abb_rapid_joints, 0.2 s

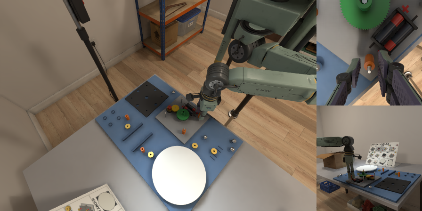R joints -77 104 80 137 73 87 -12, 543 31 61, 0 0 -100, -76 -65 0, 28. Torso joints 555. Base. Camera 894 138 666, -34 -40 -85, -71 70 -4
MoveAbsJ [-76.5,104.0,79.6,137.1,72.9,86.7,-11.6], vmax, fine, tool0;
g_MoveTo 27.8;
Set_torso [555.1];
Set_base [0.0,0.0,0.0];

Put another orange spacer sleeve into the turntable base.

MoveAbsJ [-76.6,104.7,77.8,136.6,71.2,87.5,-11.4], vmax, fine, tool0;
